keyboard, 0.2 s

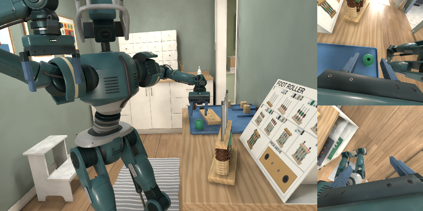R -276 63 564, 0 100 0, -67 0 -74, 110. L 184 320 1051, -19 68 -71, -97 0 26, 62. Base. Camera 408, -2 25 97, 100 7 0

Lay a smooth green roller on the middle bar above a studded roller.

L> f1
